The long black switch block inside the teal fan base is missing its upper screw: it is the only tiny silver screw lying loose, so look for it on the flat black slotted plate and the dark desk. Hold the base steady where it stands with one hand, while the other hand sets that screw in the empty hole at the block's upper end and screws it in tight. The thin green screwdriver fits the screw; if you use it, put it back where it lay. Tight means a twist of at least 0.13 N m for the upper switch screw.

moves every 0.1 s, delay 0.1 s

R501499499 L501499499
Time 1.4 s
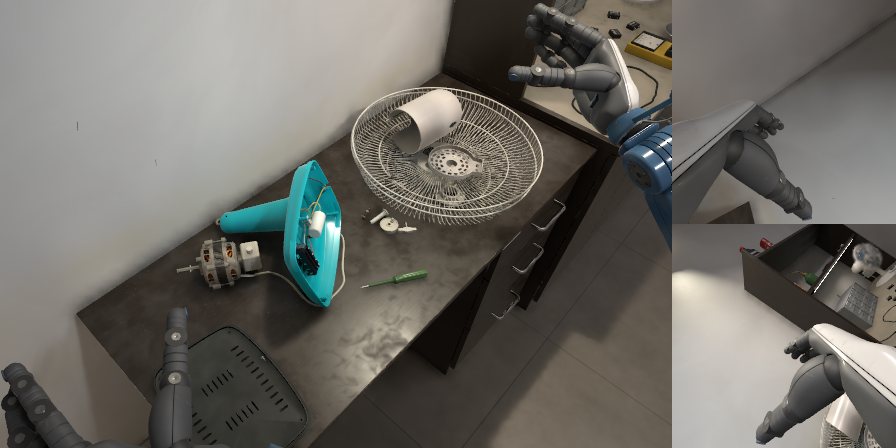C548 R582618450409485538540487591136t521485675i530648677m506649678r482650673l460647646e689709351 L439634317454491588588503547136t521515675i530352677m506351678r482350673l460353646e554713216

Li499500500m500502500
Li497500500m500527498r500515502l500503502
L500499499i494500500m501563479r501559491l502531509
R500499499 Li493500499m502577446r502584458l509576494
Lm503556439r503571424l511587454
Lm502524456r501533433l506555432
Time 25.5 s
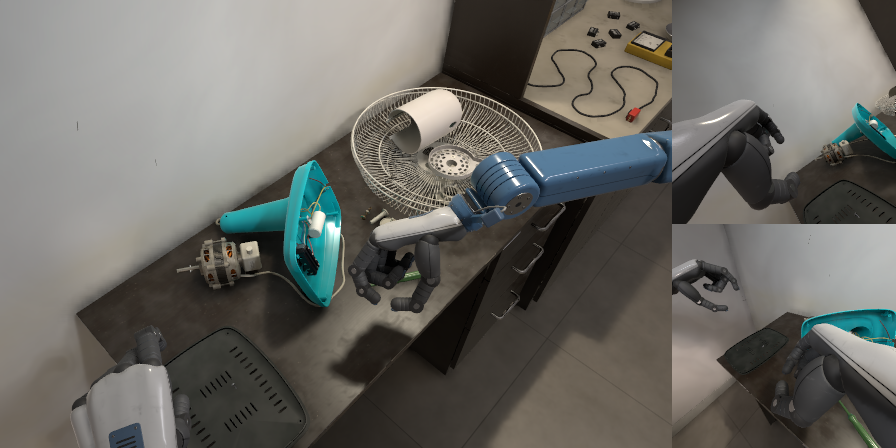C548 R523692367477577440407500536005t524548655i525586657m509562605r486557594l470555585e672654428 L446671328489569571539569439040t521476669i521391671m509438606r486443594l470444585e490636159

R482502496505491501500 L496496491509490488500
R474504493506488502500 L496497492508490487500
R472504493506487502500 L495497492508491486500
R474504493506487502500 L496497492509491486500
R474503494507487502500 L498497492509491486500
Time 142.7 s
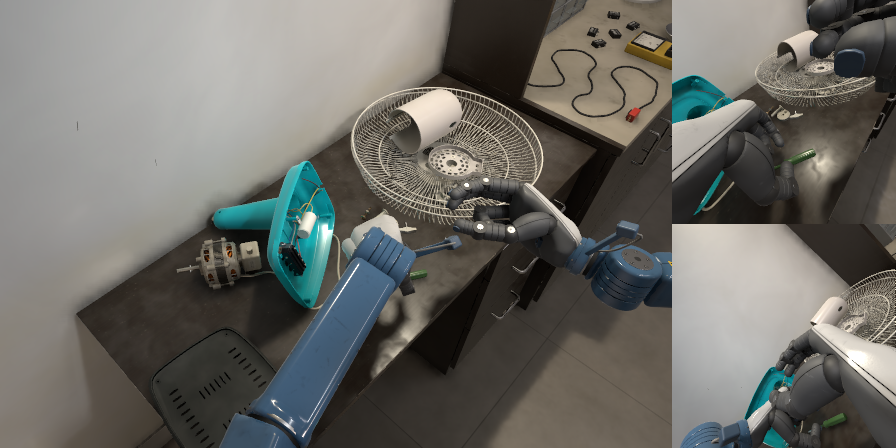C548 R556669403400500497497500600038t522537677i534596678m509596678r486557594l469556585e727681374 L535716406533594510529500404017t524461654i524407656m509439605r486443594l470444584e475654269

L499520499
L499526498
L500521498
L500512499
L500508499
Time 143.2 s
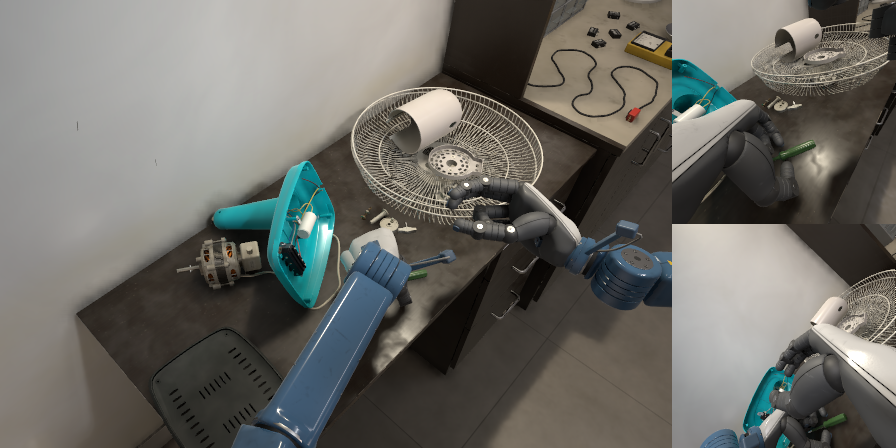C548 R556669403400500497497500600038t522537677i534596678m509596678r486557594l469556585e726681374 L534726406533594509529499404018t524461655i524406656m509438605r486443594l470444584e477658268

L500506498
hold
Lt500500501
Li499499501
hold
L501503498t500496501i500502501
L501500498t500495501i500504501
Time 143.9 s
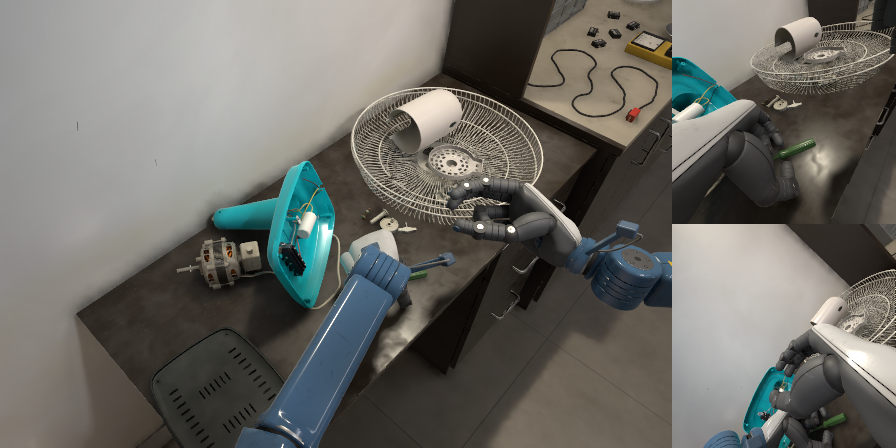C548 R556669402400500497497500600038t522537677i534596678m509596678r486557594l469556585e726681374 L534727406533594510529500404018t525462654i524406656m509438605r486443594l470444584e478659268

L500498498
Li500505500
Lt500498500i501505500
L501499499i501505500
L501499499t500498500i501505500
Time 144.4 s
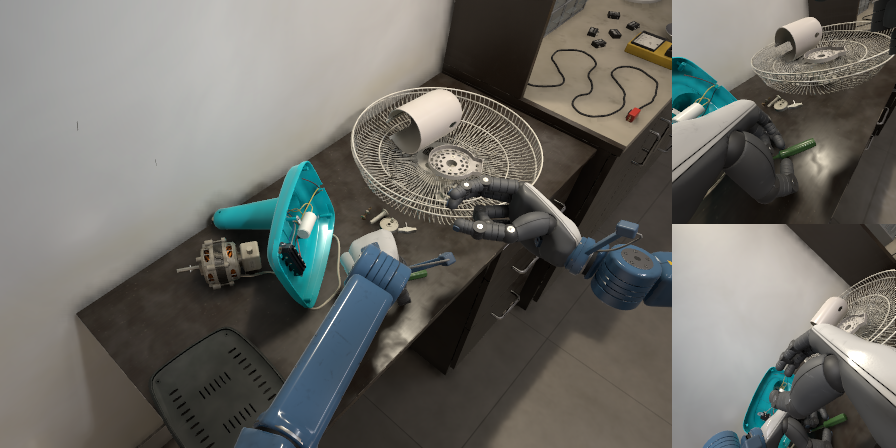C548 R556669403400500497497500600038t522537677i534596678m509596678r486557594l469556585e726681374 L534727406533594510529500404009t525456655i525412657m509439605r486443594l470444584e478659268

Lt499497500i500505500
Lt499497500i500505500
L500499498t499496500i500505500
Lt500501500i500501500
Lt501497499i501504498m500500499r500500499l500500499
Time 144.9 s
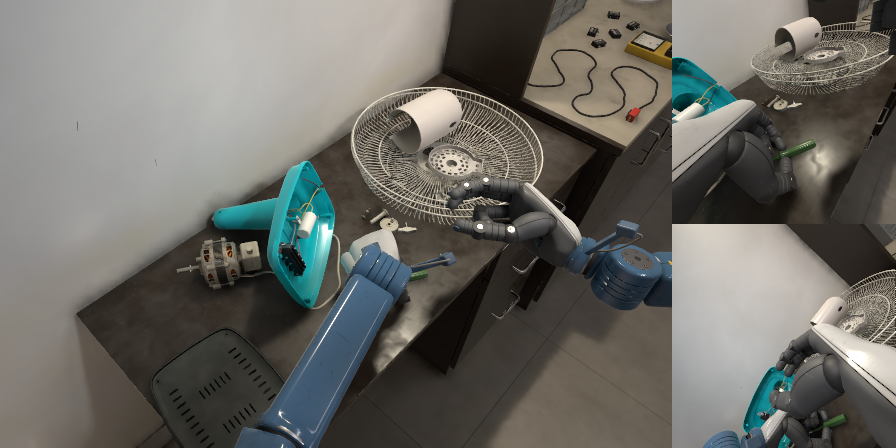C548 R556669403400500497497500600038t522537677i534596678m509596678r486557594l469556585e727681374 L534726406533594510529500404003t524453655i525418657m509439605r486443594l470444584e478659268

Lt501493496i501508495m500500496r500500496l500500496
Lt501489495i502511494m500500495l501500496
Lt501491496i502508496m500500495r500500496l501499496
Lt501490496i502509496m500500495r500500496l501499496
Lm500500496r500499496
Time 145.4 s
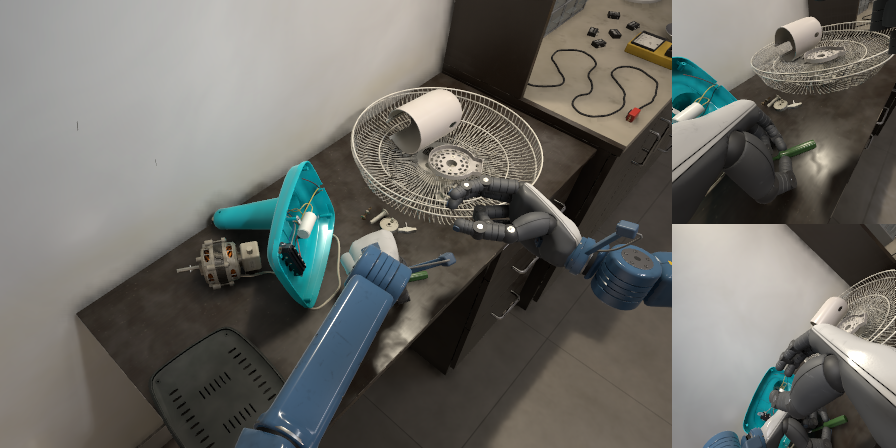C548 R556669403400500497497500600038t522537677i534596678m509596678r486557594l469556585e727681374 L534727406533594510529500404001t524451654i527420656m509439599r486443588l470443579e478659268

Lt501493498i501507498m500500496r500499496l500499497
Lt501497499i500503499m500499496r500499497l500499497
Lm500499499r499498498l500500499
Lm500499502r499499501l500501501
hold
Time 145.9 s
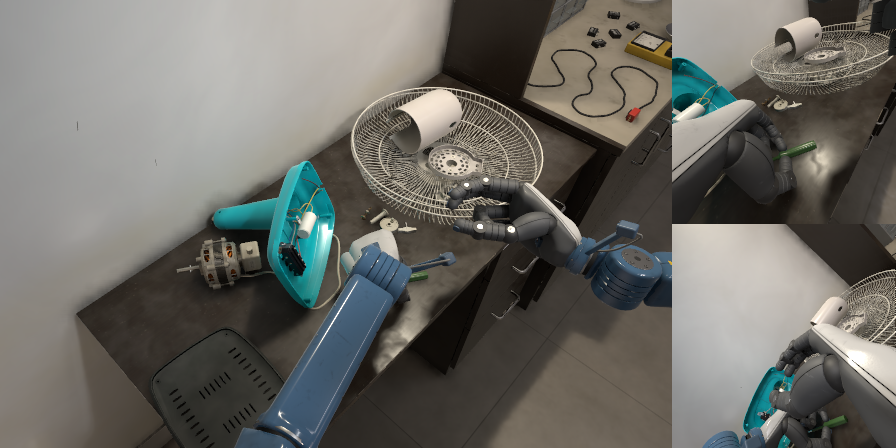C548 R556669403400500497497500600038t522537677i534596678m509596678r486557594l469556585e727681374 L534726406533594510529500404002t525452654i526420656m509438595r486442584l469443576e478659268

L500497499i500503499m500500503r500500503l501501502
L500493499
L500486499l501500502e496492502
L500478498t500496499i500504499e493487503
L498466498500502500500i501505498m500500499r500500499l500499499
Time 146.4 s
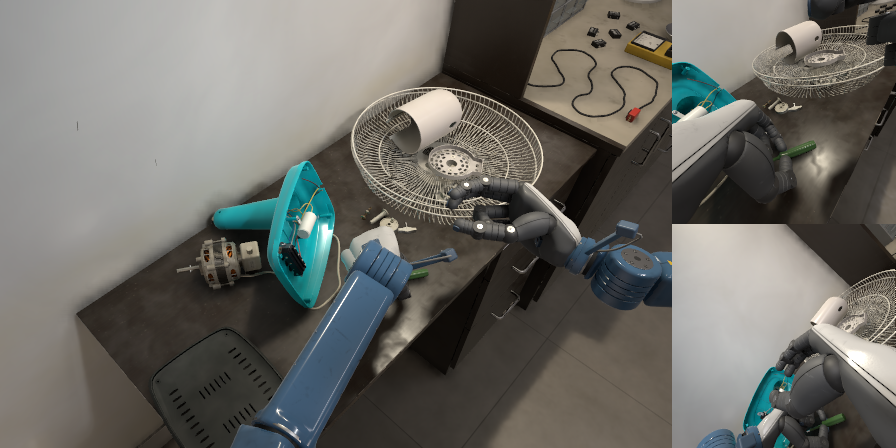C548 R556669403400500497497500600038t522537677i534596678m509596678r486557594l469556585e727681374 L534721406533594510529500404001t525451654i526420657m509438598r486442587l470443579e476656268

L495457497500505500500t500495499m500500497r500499497l500499497
L493453496500506500500t500494498i501506497m500499496r500499496
L493453495500507500500t501493497i501507497l501499498
L493453496500507499500t501492497e486468502
L492453496499508499500i502508496e487467502
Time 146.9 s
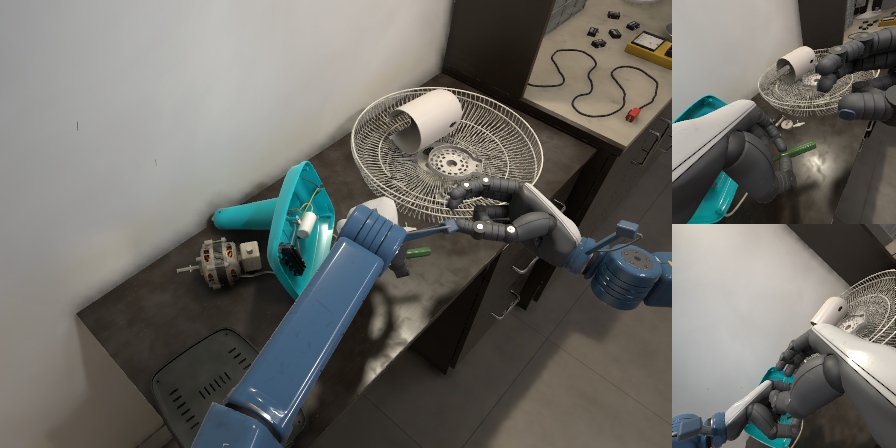C548 R556669403400500497497500600038t522537677i534596678m509596678r486557594l469556585e727681374 L531698404533594507519501402001t525451655i526420657m509437594r486441584l470442576e469642268

L491453495499508500500t501491496i502509495m500500499r500499499l500500499e489470502
L491452495500508500500t501490496i502510495r500499498e491474501
L491453494500508499500m500500498l500500499e492474501
L492456495499508499500
L495472496499506499500t501489495i502512494m500500498r499499498l501499499
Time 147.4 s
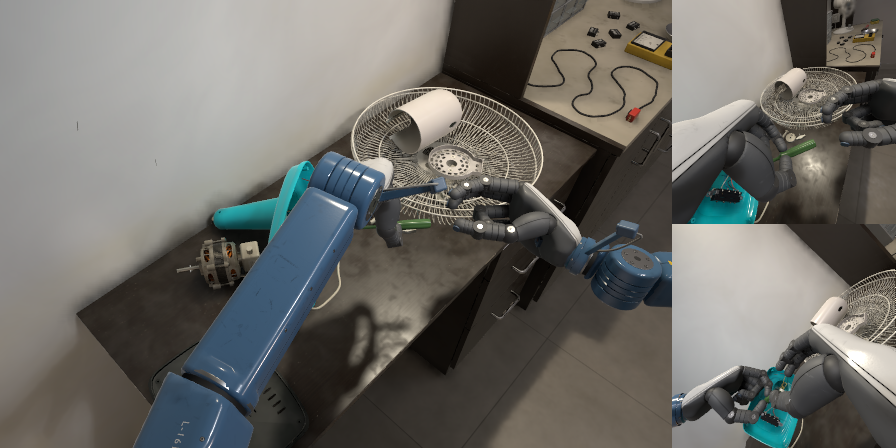C548 R556669403400500497497500600038t522537677i534596678m509596678r486557594l469556585e727681374 L527677401534594503506500400000t525450655i526420657m509437592r486440582l469442575e464630267

L498488498
Li502512493m500499498l500499498
Lt501492496i502509495r500499498
Lt500495498i501506497
Lm500500499
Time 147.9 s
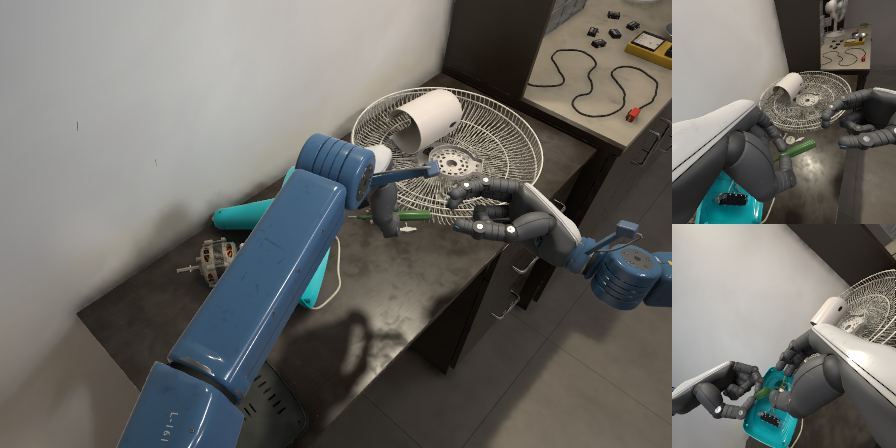C548 R556669403400500497497500600038t522537677i534596678m509596678r486557594l469556585e727681374 L526672401535594500503499400001t525450655i526420658m509436589r486439580l469440572e464627267

R498499498
R485498494500499500500e483516496
R471496491500498499500e468530489
R464496492e459537483
R466498496e458533482
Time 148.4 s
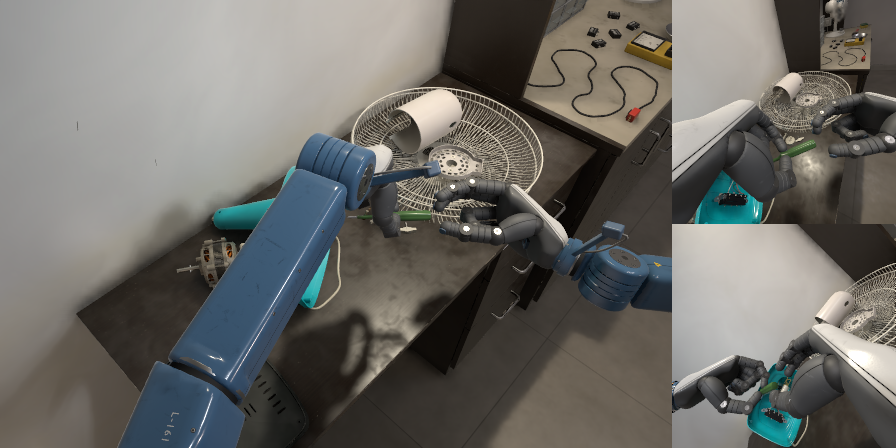C548 R548669400400501495495500600038t522537677i534596678m509596678r486557594l469556585e720687371 L526672401535594500503499400001t525450655i526421658m509436589r486439579l469440572e464627268

R475499498500500500500e468523490
R484499498e479512499
R492499498 L501499499
hold
hold
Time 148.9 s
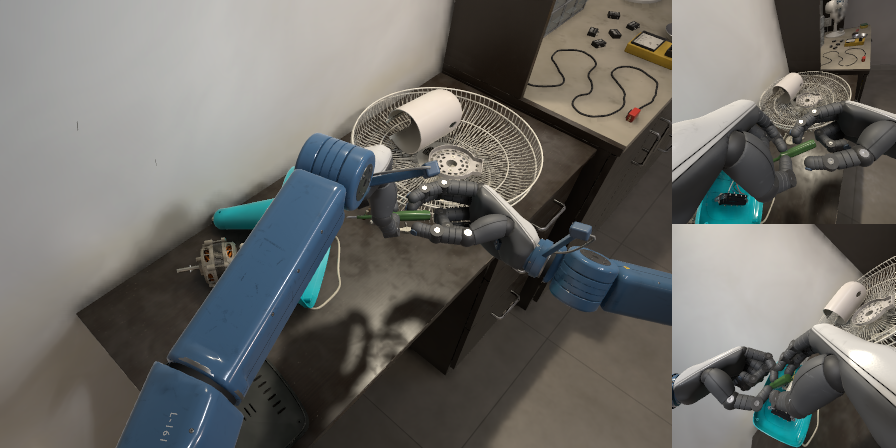C548 R538668399400501495495500600038t522537677i534596678m509596678r486557594l469556585e706698366 L526672401535594500503500400001t525450655i526421658m509436589r486439579l469440572e463627268

hold
Rt500505500i500497500m500496500
Rt500506500i500495500m500494500
Rt500506500i500495500
Rt500505500i500495500m500494500
Rt500505500i500495500m500494500
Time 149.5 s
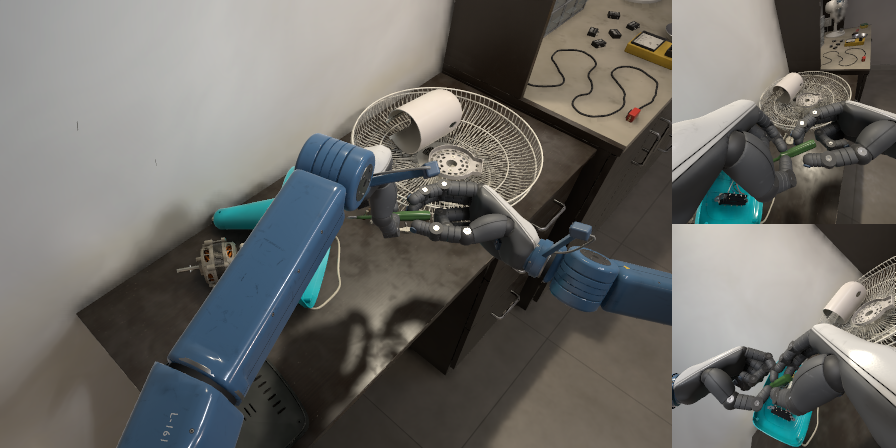C548 R538669399400501495495500600027t522543677i534591678m509590678r486557594l469556585e706698366 L526672401535594500503500400001t525450655i526421658m509436589r486439579l469440572e464627268

Rt500505500i500495500m500494500
Rt499505500i500495500m500494500
Rt499505500i500495500m500494500
Rt500505500i500495500m500494500
Rt500501500i500495500m500500499
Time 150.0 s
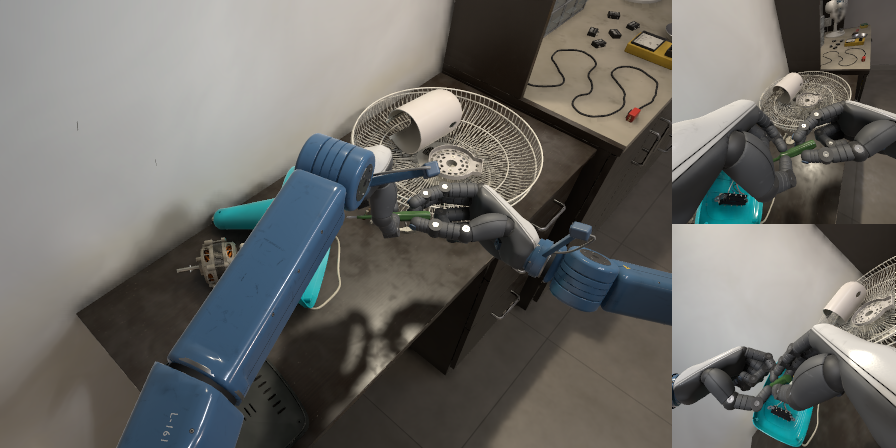C548 R538669400400501495495500600012t521549677i534584678m509582679r486557594l469556585e706698366 L526672401535594500503500400001t525450655i526421658m509436589r486439579l469440572e464627268

Rt500500499i500495500
Ri500494500
Ri500494500
Rt500503499i500499499m500498499
Rt501510497i499498498m500496498r500500497l501500497
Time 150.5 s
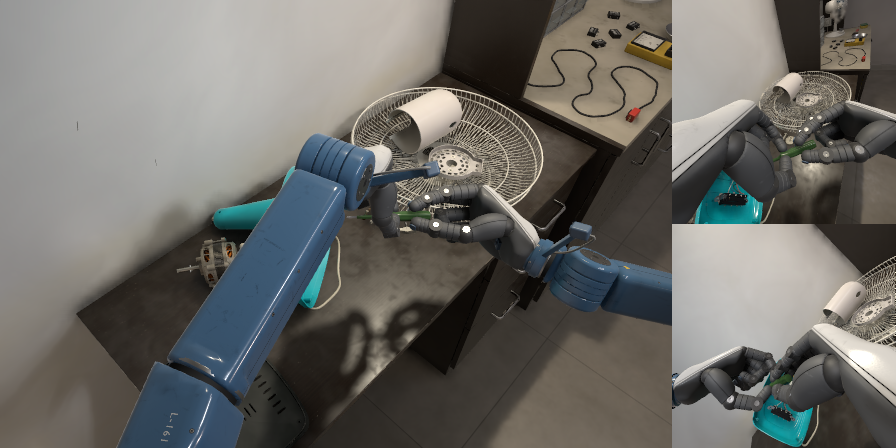C548 R538669399400501495495500600009t521549676i534576678m509583678r486557594l469556585e706698366 L526672401535594500502500400001t525450655i526421658m509436589r486439579l469440572e464627268

Rt501515496i498497498m499493497r500500496l501501496
Ri499496498r500500496
Ri499495498m499492497r500500496l501501496
Rr500500496 Lt500494497i501508495
Rt501512496i499497499r500500496l501501497 Lt500493497i502509495
